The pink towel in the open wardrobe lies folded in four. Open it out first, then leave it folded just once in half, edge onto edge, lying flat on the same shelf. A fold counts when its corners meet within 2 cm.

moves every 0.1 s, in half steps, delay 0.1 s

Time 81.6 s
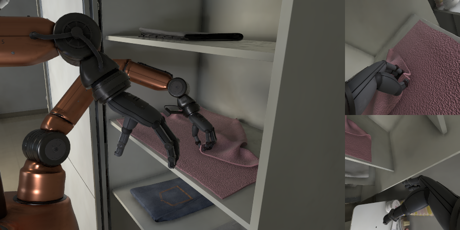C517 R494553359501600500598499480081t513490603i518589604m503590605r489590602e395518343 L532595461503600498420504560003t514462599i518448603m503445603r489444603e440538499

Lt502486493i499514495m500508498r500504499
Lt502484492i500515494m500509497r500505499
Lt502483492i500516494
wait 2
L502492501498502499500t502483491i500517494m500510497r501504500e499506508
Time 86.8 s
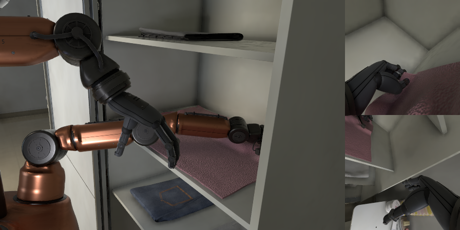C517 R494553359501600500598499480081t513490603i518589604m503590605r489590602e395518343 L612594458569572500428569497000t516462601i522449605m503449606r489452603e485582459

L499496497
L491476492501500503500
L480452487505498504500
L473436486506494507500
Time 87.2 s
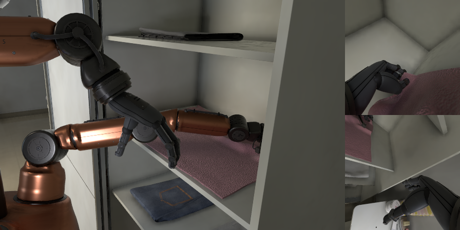C517 R494553360501600500598499480081t513490603i518589604m503590605r489590602e395518343 L611592457569573500427569498000t516462601i522449605m503449606r489452603e485578459

L469426482505492509500
L461420474507492509500
L451422461506490507500
L445430450504486502500e448414434
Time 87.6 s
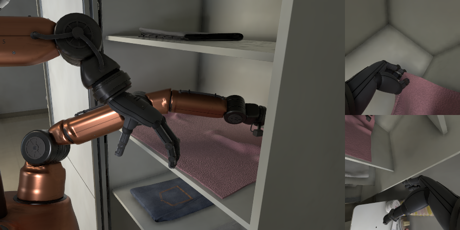C517 R494553360501600500598499480081t513490603i518589604m503590605r489590602e395518343 L603575452564577507423564497000t516462601i522449605m503449606r489452603e479560454

L441438446501482498500e443426421
L440440443499482497500e441440415
L438444442499482497500e441452420
L436448442499482497500e441460431
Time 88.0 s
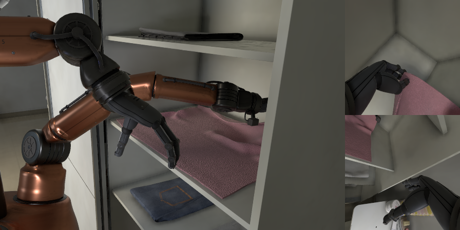C517 R494553359501600500598499480081t513490603i518589604m503590605r489590602e395518343 L591562441563576514425565488000t516462601i522449605m503449606r489452603e467544438

L434468441496482505500
L435492439492484514500
L433514438487486520500
L432528440485486524500
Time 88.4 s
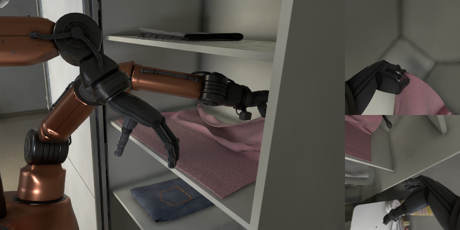C517 R494553359501600500598499480081t513490603i518589604m503590605r489590602e395518343 L577558428557580518424560476000t516462601i522449605m503449606r489452603e456536427

L431536439484488526500
L432536440483488525500
L440538448484488526500
L449542456487488525500
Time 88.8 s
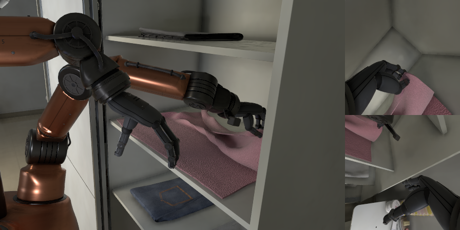C517 R494553359501600500598499480081t513490603i518589604m503590605r489590602e395518343 L562565415540591512417541462000t515462601i522450605m503449605r489452603e448532424

L459548465490488524500
L465552470492488523500
L470552474492488523500
L470552474492490523500r501507497
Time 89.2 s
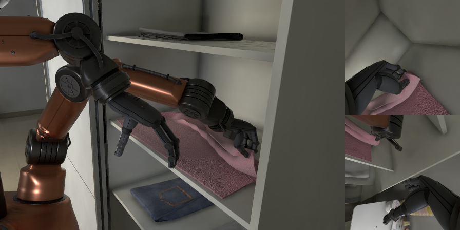C517 R494553359501600500598499480081t513490603i518589604m503590605r489590602e395518343 L552576408523597508415524452000t515462601i522450605m503449605r489452603e448533421

L469552476492490523500
L471550476493490521500
L481532483494494515500
hold
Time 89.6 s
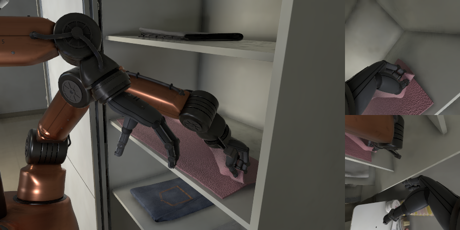C517 R494553359501600500598499480081t513490603i518589604m503590605r489590602e395518343 L547586403509600504417509446000t515463601i522450605m503449605r489453602e450536419

L498500499
Lt502479489
hold
Lm501510496
hold
L498506499m500510495
